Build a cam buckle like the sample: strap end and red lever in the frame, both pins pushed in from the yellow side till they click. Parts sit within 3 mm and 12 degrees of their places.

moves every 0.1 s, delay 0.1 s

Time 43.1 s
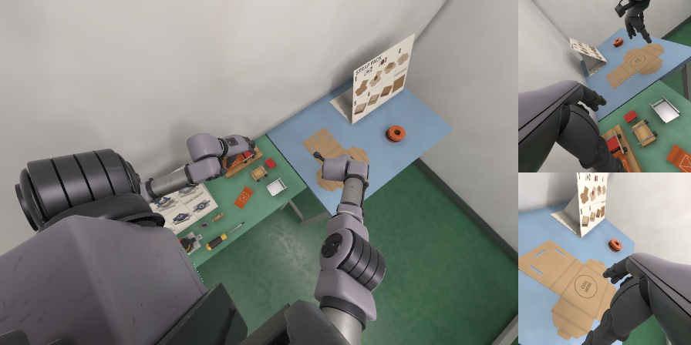C571 R581706323500600500582500557096t515488623i526605624m505606625r484606622l460602603e544610243 L483686328500600500418500443096t515512623i526395624m505394625r484394622l460398603e394640272 E555572

hold
Rm500498500
Rm500481499r501490501l500498501
Rm500456485r504458494l505476507
Rm500445462r505437467l511447495
Ri500499500m500459456r503449447l512440467
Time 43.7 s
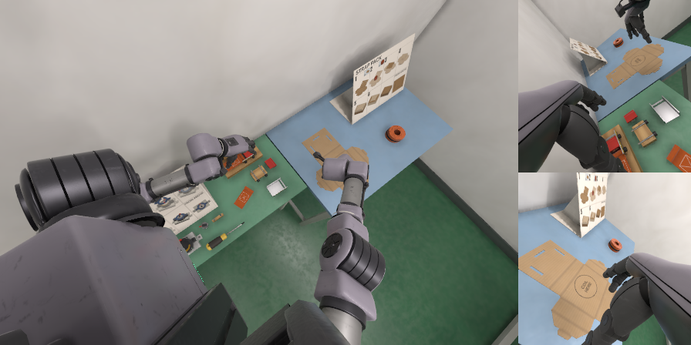C571 R581706323500600500582500557091t515488623i526605624m505584623r485590623l462595606e544610243 L483686328500600500418500443096t515512623i526395624m505394625r484394622l460398603e394640272 E555572

Rm500483469r501478457l507462454
Rm500496487r500496479l501490466
Ri500501500m500499494r500499493l499502485
Rm500500496r500500495l500501494
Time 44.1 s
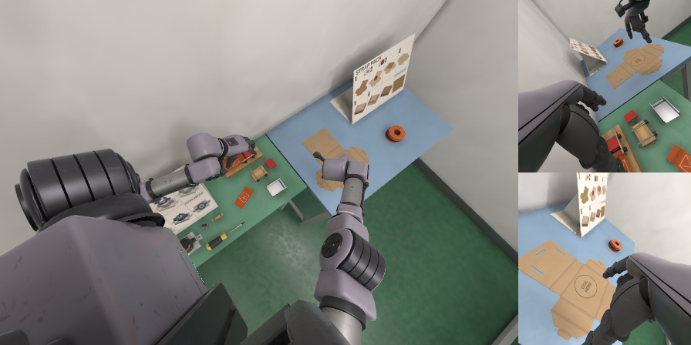C571 R581706323500600500582500557071t515488623i526604625m505544578r489539570l473537564e544610243 L483686328500600500418500443096t515512623i526395624m505394625r484394622l460398603e394640272 E555572

Rm500500497l500500496 Lm500502500
Lm500519499r501511501l500502501
Lm500544485r504542494l505524507
Lm500555462r505563467l511553495
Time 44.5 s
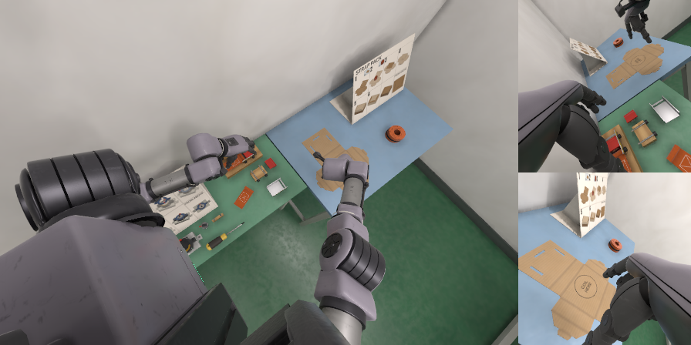C571 R581706323500600500582500557071t515488623i526605625m505544575r489540566l473538559e544610243 L483686328500600500418500443096t515512623i526395624m505406625r485401622l461400604e394640272 E555572

Li500501500m500541456r503550448l512560467
Lm500517469l507538454
Lm500504487r500504479l501510466
Li500499500m500501494r500501493l499498485
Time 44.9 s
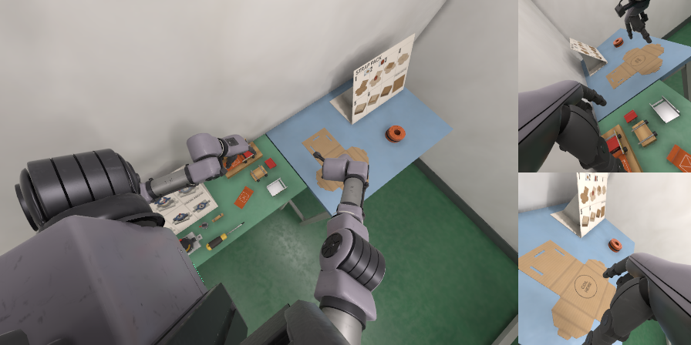C571 R581706323500600500582500557071t515488623i526605625m505544575r489540566l473538559e544610243 L483686328500600500418500443071t515512623i526396625m505456579r489460572l473464570e394640272 E555572

Li500501501m500500496r500500495l500499494
R507501498501501498500t500503501i500496501 L501497497502499498500t500497501i499508501m500500497l500500496
R518501495501503495500t500507501i499493501 L503493493504497494500t500493501i499512501r500499498
R528502491502504493500t500510501i499491501 L503488489507494490500t500490501i499512500
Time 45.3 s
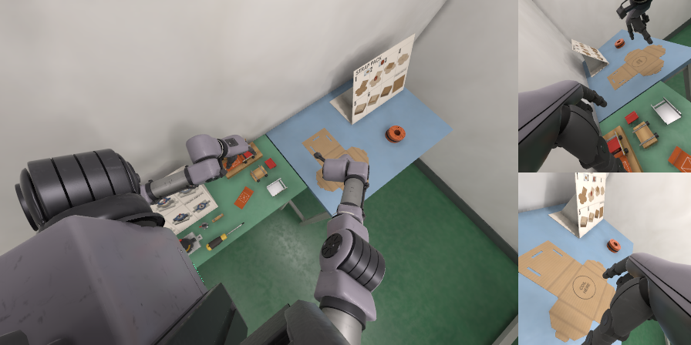C571 R583707323502600501583498556068t515489623i526602625m505544575r489540566l473538559e545611243 L484685327502600502419503442067t515511623i525401626m505456575r489460566l473462560e394640271 E555572

R533501489503505491500t500511500i499490500e493527485 L501482488510493487500t500489501i499510500
R539499484503506488500t500510498i499490497e496522486 L497476487513491486500t500490500i499510500
R546498479504507485500t500510493i499490493e503511489 L493469488516490487500t500489500i499511500
R550495475504507484500t500511489i499490489 L491465488517492489500t500489500i499511500
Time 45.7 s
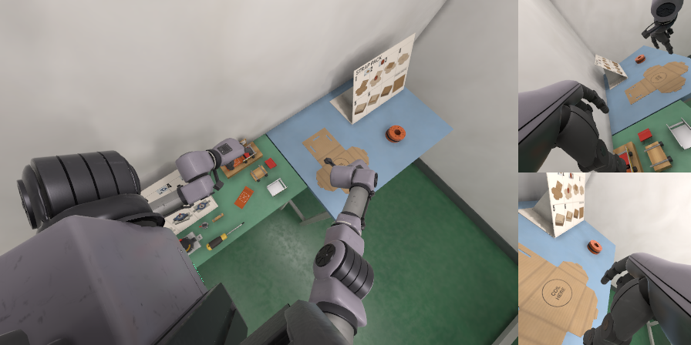C571 R599706317517598504585483549047t515503623i524588624m505544575r489540566l473538559e543619237 L484676323519596519429527435047t515497625i524415626m505456575r489460566l473462559e393637252 E555572

R549493473504507484500t500510486i499491487 L489463489518493491500t500489500i499511500
R541492474503507485500t500510491i499491491 L490468490516495493500t500490500i499511500
R534490478502505487500t500510495i499491495 L495476491512498496500t500491500i499511500
R526492480502504489500t500510499i499490499 L497482493509500499500t500492500i499511500e478485506
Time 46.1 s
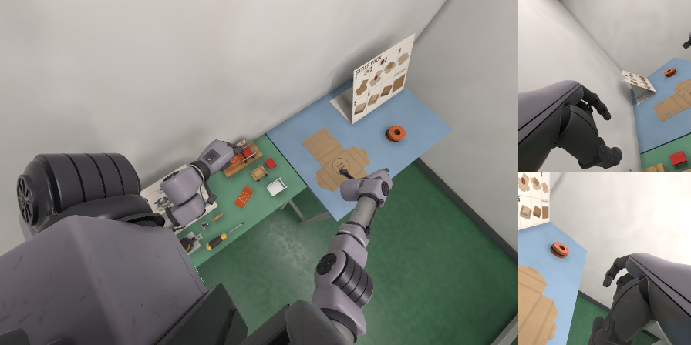C571 R619703306539592506584462539027t515517609i524576610m505544575r489540566l473538559e544624232 L480662319527586543439550439027t515484625i523429626m505456575r489460566l473462559e394629230 E555572

R527490476502504488500t501507498i500493498m500500499r500500499l500500499 L500485491509503499500t500491500i500506500e464482528
R532484470502504485500t500500499i500499500m500500499r500501500l500499500 L505488487510508500500t500490500i500506500
R536479462502505482500t500501500i500499500m500499500 L512493484509512500500t500489500i500503500
R534476460502504482500m500500501r500500501l500500501 L517501483507516501500t500494498i499509497m500500499
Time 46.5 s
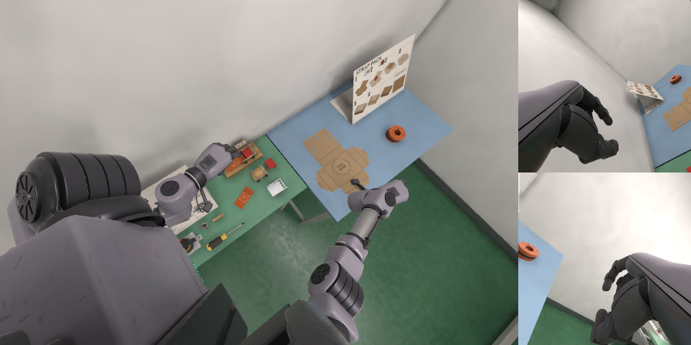C571 R633697295556583506577446534017t516524608i523568609m505544574r489540566l473537559e542631226 L481656315531579553435558451011t515473625i522438626m505456575r489460566l473462559e383621237 E555572

R529474461502503482500t500501500i500498500 L521506486506519502500t500500499i500501500m500500499
R525472462501503482500t500508497i499491496m500500498r500500498l500501498 L523509488505520502500t500499500m500501500
R520470463501502482500t500501500i500500501m500500499r500500499l500500499 L524508491504520502500t501494499i500504499m500500499r500500499
R516466462500501481500i500502501l500500501 L526506493505521502500t501484496i499515494m500500497r500500497l500500497e500511541
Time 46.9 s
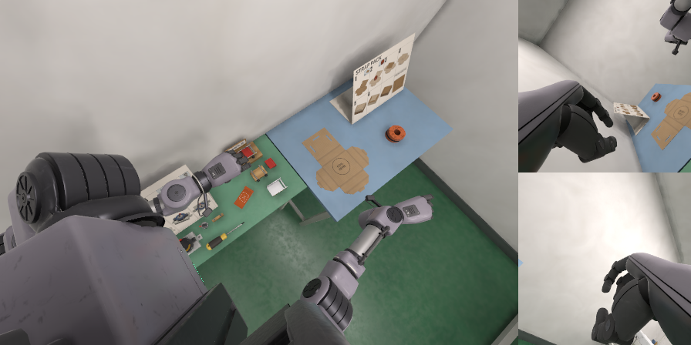C571 R646685278576565504562427529009t516528607i522563607m505543573r489540565l473538559e538639217 L490658309542576550423559475006t515469624i521441626m505457574r489460566l473462559e378621249 E555572

R512463460499501481500m500500501r500500501l500500501 L527504493506522502500t499500500i500498500m500500501r500500501l500501500e504513539
R506461463499500481500 L528500494507523502500t499504502m500500502r500500501l500500501e509515536
R501460464499498481500 L529496492508523502500m500500502e510513545
R493459468498497481500 L528495491510522504500e511511552
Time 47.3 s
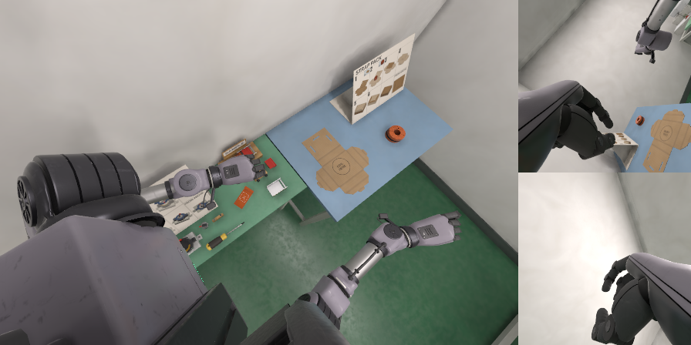C571 R650670263589545504542415530014t516526608i523567609m505543574r489540566l473538559e533646207 L501659306554573542419558503000t515465623i521443624m505457574r489460566l473463559e380627264 E555572

R486458470497497481500 L527495491512521505500e515510546
R477459474495495481500 L525496491512519507500e519512537
R469465481495493482500 L522496492512516509500
R463476493495491486500 L520496495513512510500
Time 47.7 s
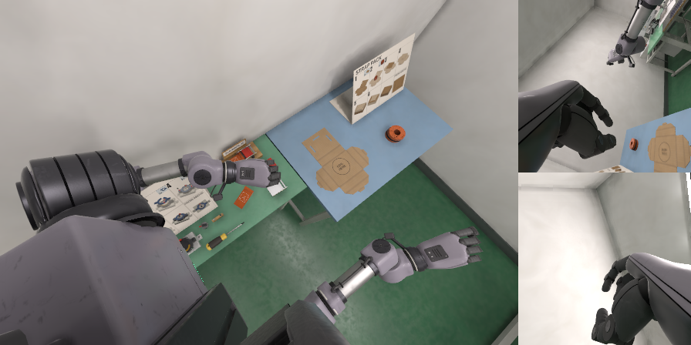C571 R643650250598517509513408538014t516526608i523567609m505543574r489540566l473538559e523652197 L514657301560571537421546540004t515467625i522440625m505457574r489460566l473462560e386632282 E555572

R461491506494488491500 L519496499513508510500
R461507518494485496500 L518495503513504511500
R464517526494483499500 L516494507511500512500
R469519528494480501500 L514491511509496511500
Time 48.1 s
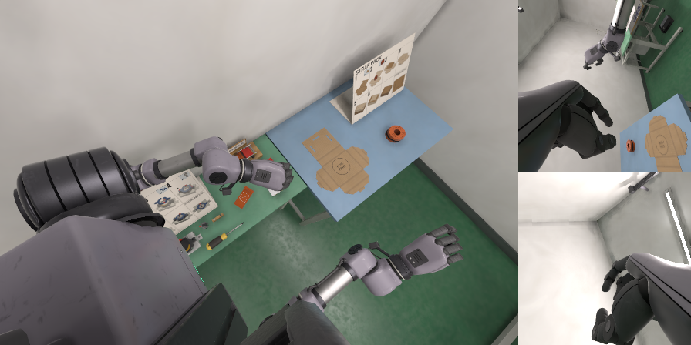C571 R627647254596509525496411546014t516526608i523567609m505543574r489540566l473538559e512654193 L521656301553572546420524555004t515467625i522440625m505457574r489460566l473462560e398640287 E555572

R476514523492477501500 L513490511507494510500
R484505513490477500500 L511489511505492510500
R489496503488478498500 L510488508502491510500
R490489496486479496500 L509488506499491510500
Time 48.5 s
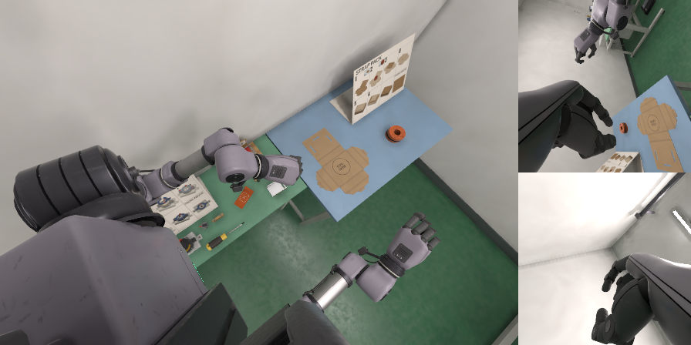C571 R617651263585515551481418555014t516526608i523567609m505543574r489540566l473538559e511655189 L526652307536574557412506548004t515467625i522440625m505457574r489460566l473462560e415649285 E555572

R489485492483480495500 L509490502496493511500
R485482490480481495500 L511492498493496512500
R482482489478483495500 L514495493489502512500
R477486490476485495500 L517500489485509512500
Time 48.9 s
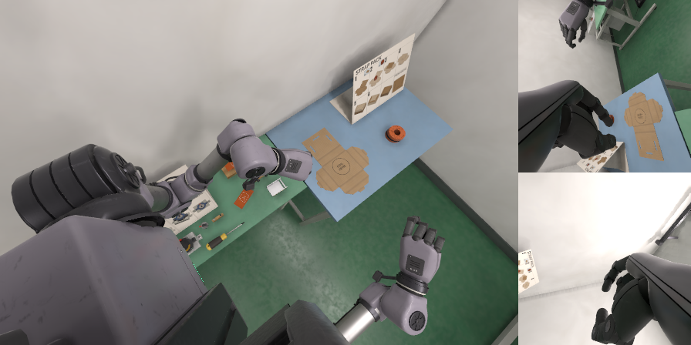C571 R610645260570526567460437566014t516526608i523567609m505543574r489540566l473538559e521655172 L530648307520582553409495541004t515467625i522440625m505457574r489460566l473462560e436654282 E555572

R473491491474487495500 L519503490482515512500
R472497492474490495500 L516505495482518510500
R470503495474493497500 L512505502482518507500
R472508500475497500500 L507504509482515504500
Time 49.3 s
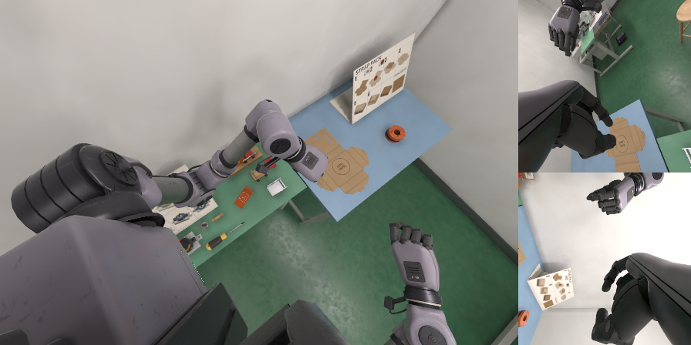C571 R598642256562546563445469577014t516526608i523567609m505543574r489540566l473538559e531650155 L537650302514595527422494562004t515467625i522440625m505457574r489460566l473462560e454653289 E555572

R472512510478498504500 L504501516481512503500
R468513525482498510500 L502497523481509501500
R465511537487497515500 L500493528481506499500
R463505542492494516500 L497490533481503498500
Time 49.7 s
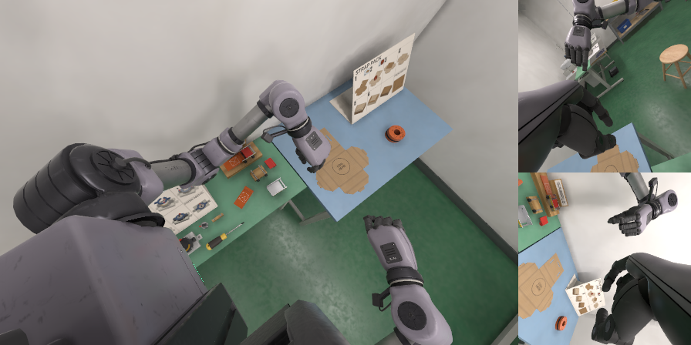C571 R585648262556567548444487582014t516526608i523567609m505543574r489540566l473538559e530652163 L538650308513599498433510573004t515467625i522440625m505457574r489460566l473462560e457647304 E555572

R463498542495492515500 L497486535481500497500
R466494537498491513500 L497485533484498497500
R472492529499492510500 L497487528488497497500
R479493521499494507500 L498490520491497497500
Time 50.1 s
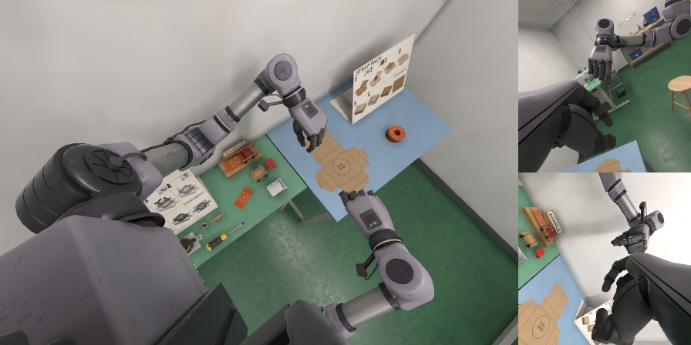C571 R571648278538579549440481578014t516526608i523567609m505543574r489540566l473538559e522654189 L537644320516595475434529569004t515467625i522440625m505457574r489460566l473462560e455639317 E555572

R485495514500495505500 L499493514494498498500
R493498506
R499499501
hold
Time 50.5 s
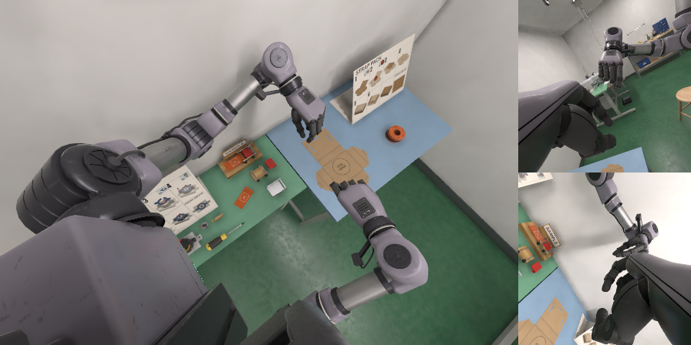C571 R564646284529581550436477573014t516526608i523567609m505543574r489540566l473538559e520652198 L537641326520592466433538564004t515467625i522440625m505457574r489460566l473462560e454636321 E555572

hold
B500499501
B500497505
L500500500 B499493512
B498488519
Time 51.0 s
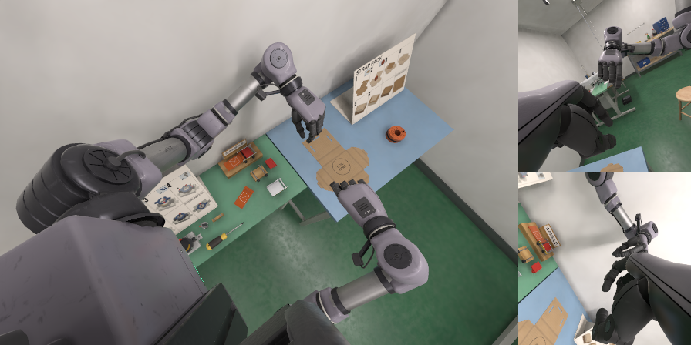C571 R564646284529581551436477573014t516526608i523567609m505543574r489540566l473538559e520652199 L537641326520592467433537564004t515467625i522440625m505457574r489460566l473462560e454637321 E555572

B498484526
B498480533
R500500500 B498475540
B498472545
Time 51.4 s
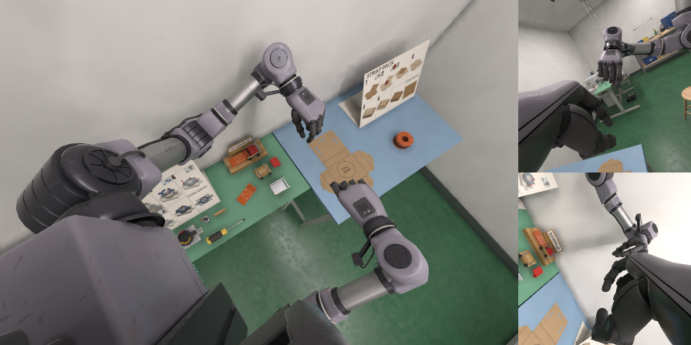C571 R564646284529581551436477573014t516526608i523567609m505543574r489540566l473538559e520652198 L537641326520592467433537564004t515467625i522440625m505457574r489460566l473462560e454637321 E555572

B497468552
B497464558
B497461562
B497459565
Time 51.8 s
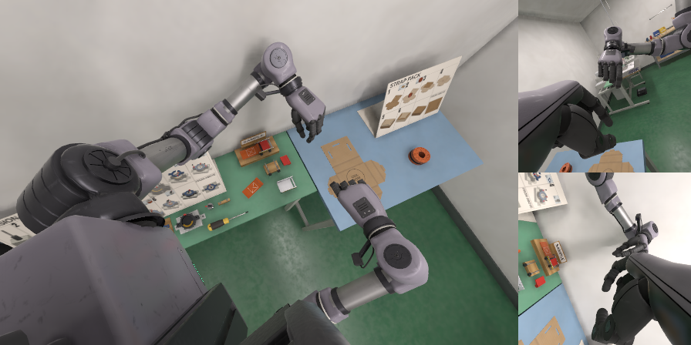C571 R564646284529581550436477573014t516526608i523567609m505543574r489540566l473538559e520652198 L537641326520592467433537564004t515467625i522440625m505457574r489460566l473462560e454637321 E555572

B497457570
B497454576
B497451579
B497450579
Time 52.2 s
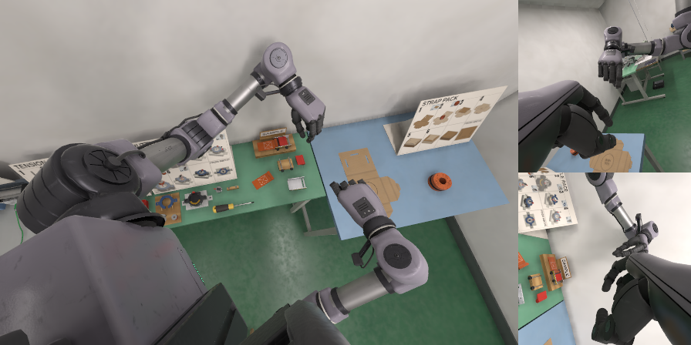C571 R564646284529581550436477573014t516526608i523567609m505543574r489540566l473538559e520652199 L537641326520592467433538564004t515467625i522440625m505457574r489460566l473462560e454637321 E555572

B498449582
B498449583
B497447586
B497448585
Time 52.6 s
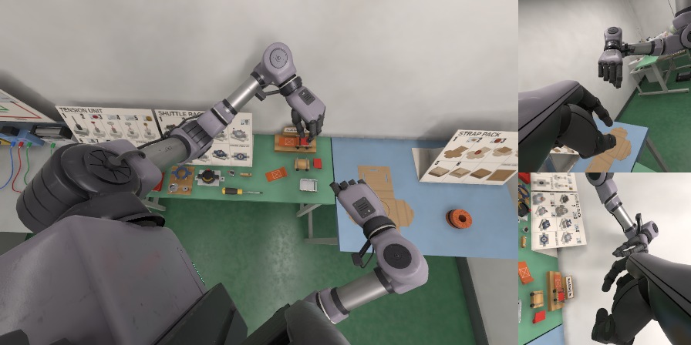C571 R564646284529581550436477573014t516526608i523567609m505543574r489540566l473538559e520652199 L537641327520592467433538564004t515467625i522440625m505457574r489460566l473462560e454637321 E555572

L500500500 B497448585
B497448584
B497449582
B497451579
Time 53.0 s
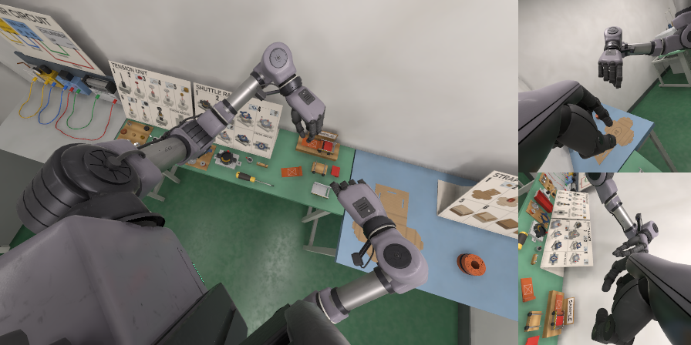C571 R564646284529581550436477573014t516526608i523567609m505543574r489540566l473538559e520652199 L537641326520592467433538564004t515467625i522440625m505457574r489460566l473462560e454636321 E555572

B497453577
B497455573
B498456570
B498459566
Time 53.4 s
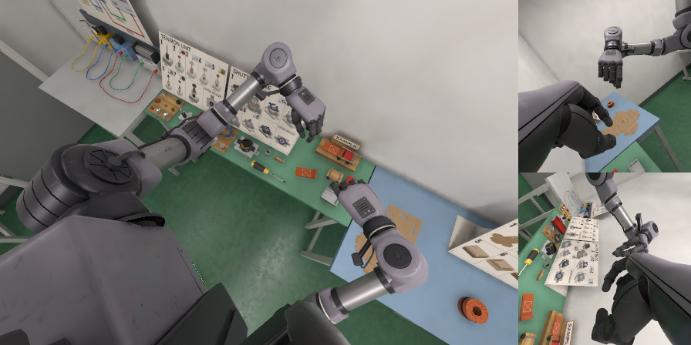C571 R564646284529581550436477573014t516526608i523567609m505543574r489540566l473538559e521652198 L537641326520592467433538564004t515467625i522440625m505457574r489460566l473462560e452636319 E555572

B497463560
B497466556
B497469550
B497472545
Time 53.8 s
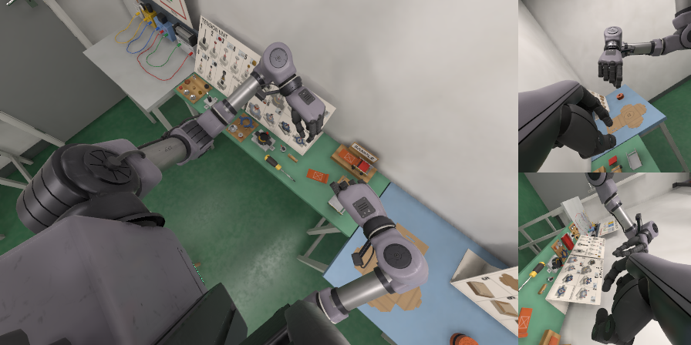C571 R564646284529581550436477573014t516526608i523567609m505543574r489540566l473538559e520652199 L537641326520592467433538564004t515467625i522440625m505457574r489460566l473462560e454636321 E555572

B498477538
B498481531
B498485524
B499489517
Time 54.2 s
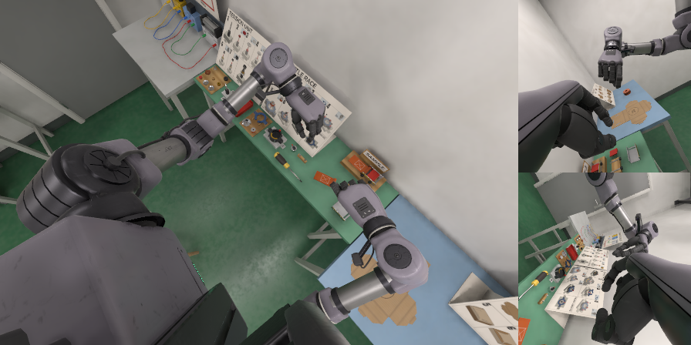C571 R564646284529581550436477573014t516526608i523567609m505543574r489540566l473538559e520652198 L537641326520592467433538564004t515467625i522440625m505457574r489460566l473462560e454637321 E555572

B500494510
B502498504
B512501500
B527502499
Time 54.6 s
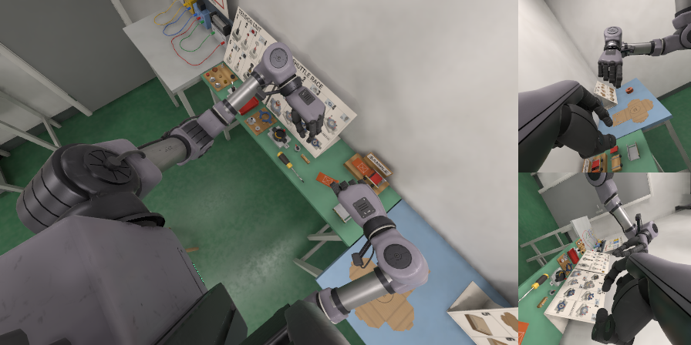C571 R564646284529581551436477573014t516526608i523567609m505543574r489540566l473538559e520652199 L537641326520592467433538564004t515467625i522440625m505457574r489460566l473462560e454637322 E555572

B541502500
B549501500
B546501500
B536501500
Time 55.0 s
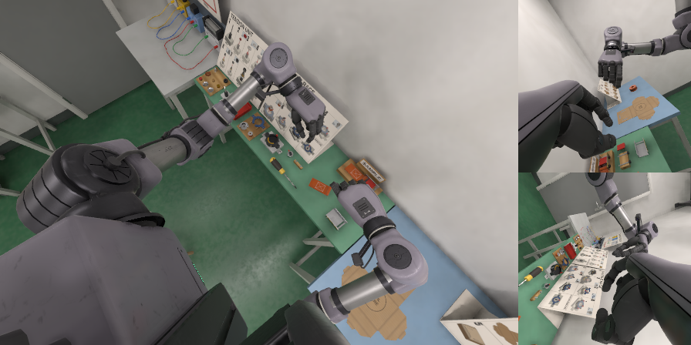C571 R564646284529581551436477573014t516526608i523567609m505543574r489540566l473538559e520652198 L537641326520592467433537564004t515467625i522440625m505457574r489460566l473462560e454637321 E555572

B520501500
hold
hold
hold
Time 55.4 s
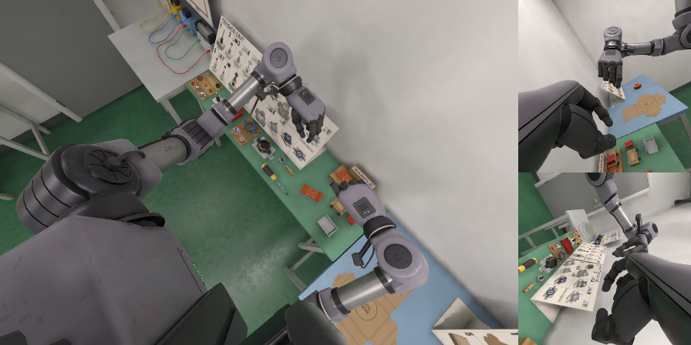C571 R564646284529581551436477573014t516526608i523567609m505543574r489540566l473538559e520652198 L537641327520592467433537564004t515467625i522440625m505457574r489460566l473462560e454637321 E555572

hold
hold
hold
R500501500 L500501500
R500504500e500504500 L500504500e500504500
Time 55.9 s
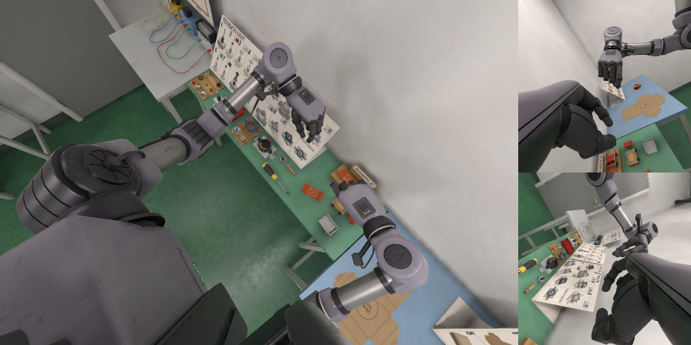C571 R564646284529581551436477573014t516526608i523567609m505543574r489540566l473538559e520652198 L537641326520592467433537564004t515467625i522440625m505457574r489460566l473462560e454637321 E555572

R500509500e500509500 L500509500e500509500
R500514500e500514500 L500514500e500514500
R500517500e500518500 L500517500e500518500
R500520500e500521500 L500521500e500521500
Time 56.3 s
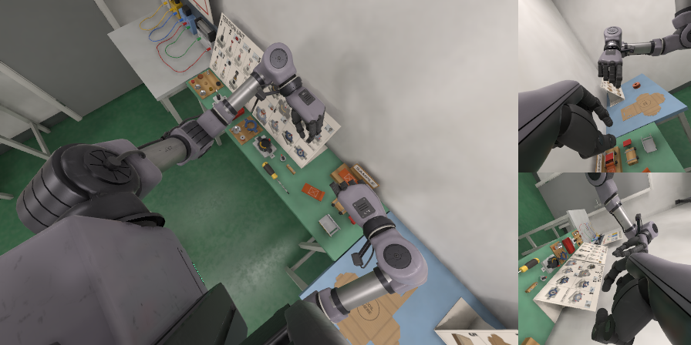C571 R564647284529581551436477573014t516526608i523567609m505543574r489540566l473538559e520652198 L537641326520592467433537564004t515467625i522440625m505457574r489460566l473462560e454637321 E555572

R500524500e499522499 L500524500e500523499
R500526500e498522498 L500526500e499522498
R500524500e499521499 L500523500e499521499
R500521500e500521500 L500521500e500521500
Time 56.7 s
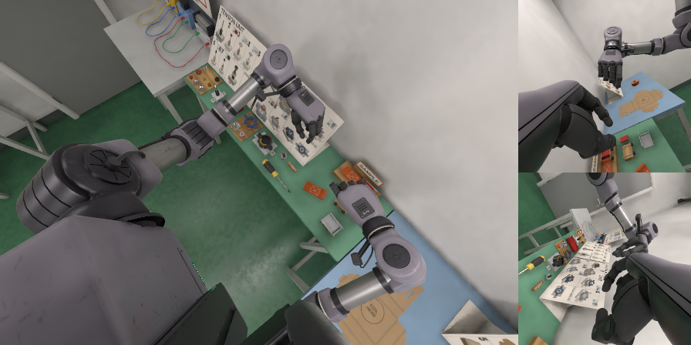C571 R564648284529581551436477573014t516526608i523567609m505543574r489540566l473538559e519652198 L537643326520592467433537564004t515467625i522440625m505457574r489460566l473462560e453637321 E555572

R500521500e500521500 L500521500e500521500
R500520500e500520500 L500520500e500520500
R500521500e500520500 L500521500e500520500
R500520500e500521500 L500520500e500521500
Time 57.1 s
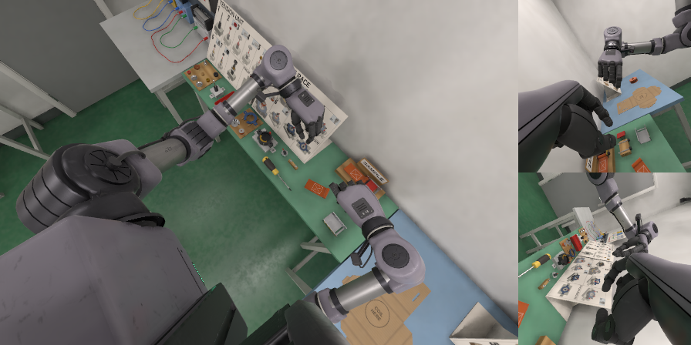C571 R564648284529581551436477573014t516526608i523567609m505543574r489540566l473538559e519653198 L537643326520592467433537564004t515467625i522440625m505457574r489460566l473462560e453638321 E555572

R500521500e500521500 L500521500e500521500
R500521500e500521500 L500521500e500521500
R500519500e500520500 L500520500e500520500
R500519500e500520500 L500519500e500520500
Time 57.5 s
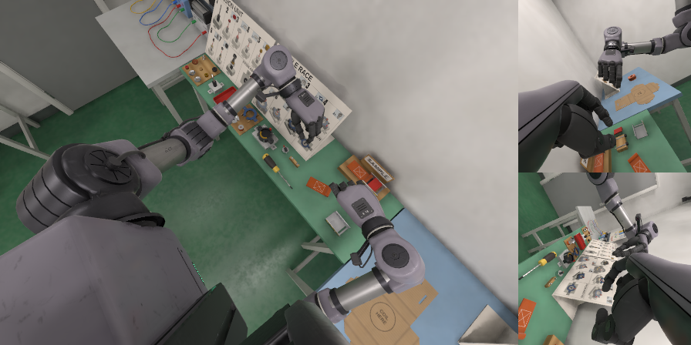C571 R564648284529581551436477573014t516526608i523567609m505543574r489540566l473538559e519652198 L537643326520592467433537564004t515467625i522440625m505457574r489460566l473462560e453637321 E555572

R500519500e500520500 L500519500e500520500
R500521500e500521500 L500520500e500520500
R500520500e500521500 L500520500e500521500
R500521500e500521500 L500521500e500521500
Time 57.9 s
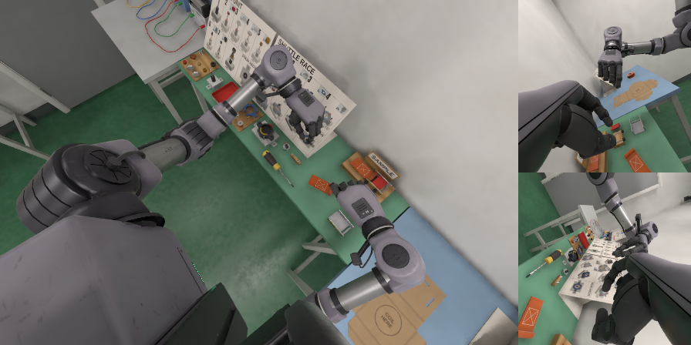C571 R564648284529581551436477573014t516526608i523567609m505543574r489540566l473538559e519652198 L537643326520592467433537564004t515467625i522440625m505457574r489460566l473462560e453637321 E555572

R500519500e500520500 L500520500e500520500
R500520500e500520500 L500520500e500520500
R500520500e500520500 L500520500e500520500
R500520500e500520500 L500520500e500520500
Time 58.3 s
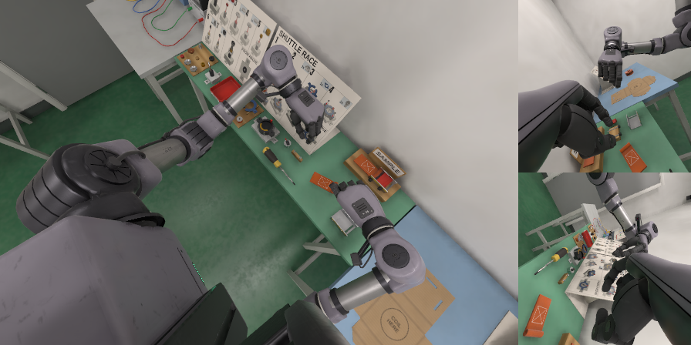C571 R564648284529581551436477573014t516526608i523567609m505543574r489540566l473538559e519652198 L537643326520592467433537564004t515467625i522440625m505457574r489460566l473462560e453637321 E555572

R500521500e500521500 L500521500e500521500
R500521500e500521500 L500521500e500521500
R500521500e500521500 L500521500e500521500
R500520500e500521500 L500520500e500520500
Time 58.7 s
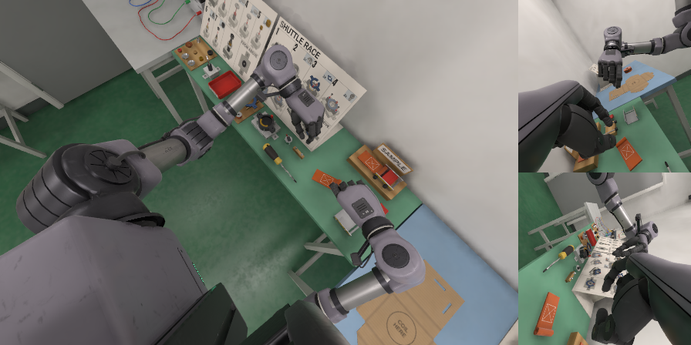C571 R564648284529581551436477573014t516526608i523567609m505543574r489540566l473538559e519652198 L537643326520592467433537564004t515467625i522440625m505457574r489460566l473462560e453637321 E555572

R500520500e500520500 L500519500e500520500
R500518500e501520501 L500517500e500519501
R500514500e502520502 L500514500e501519502
R500510500e502515502 L500511500e501514502
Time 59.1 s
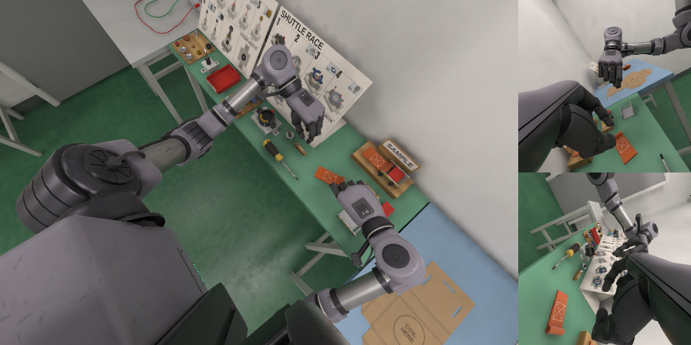C571 R564648284529581551436477573014t516526608i523567609m505543574r489540566l473538559e519652198 L537642326520592467433537564004t515467625i522440625m505457574r489460566l473462560e454637321 E555572

R500505500e501507501 L500506500e500507501
R500502500
hold
hold
hold
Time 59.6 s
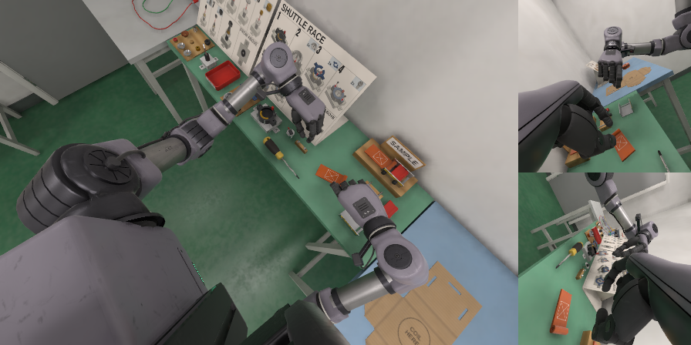C571 R564646284529581551436477573014t516526608i523567609m505543574r489540566l473538559e520652198 L537641326520592467433537564004t515467625i522440625m505457574r489460566l473462560e454636321 E555572

E499502
E486500
E461496
E427491
E395486
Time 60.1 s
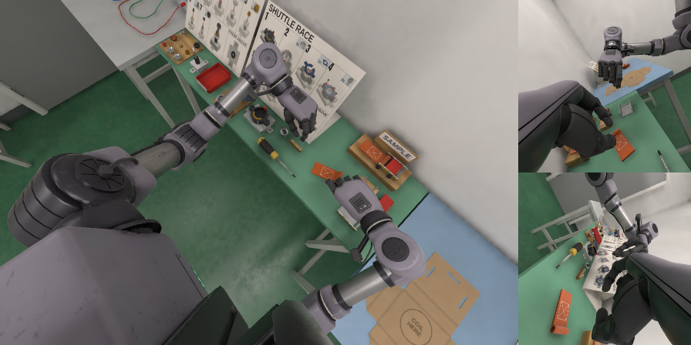C571 R560646290524581553430477567014t516526608i523567609m505543574r489540566l473538559e523652200 L529641329523592469428537558004t515467625i522440625m505457574r489460566l473462560e447637317 E549571

E370483
E356480
E354480
E365481
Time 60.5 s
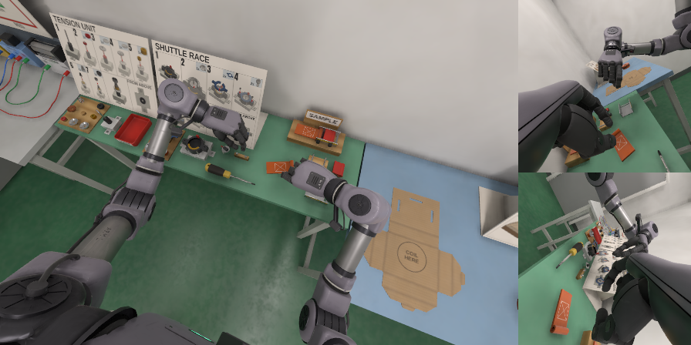C567 R531647310498581558407477529014t516526608i523567609m505543574r489540566l473538559e538653213 L486642331534592482409537519004t515467625i522440625m505457574r489460566l473462560e418637283 E523568

E388485
E421489
hold
hold
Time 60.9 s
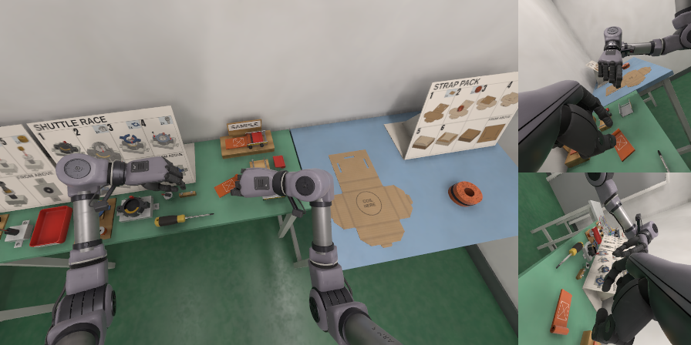C563 R489648314468581548406477476014t516526608i523567609m505543574r489540566l473538559e546654236 L439643309539592503413537469004t515467625i522440625m505457574r489460566l473462560e406638232 E491563

hold
hold
hold
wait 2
R496507507499499499500t500501500
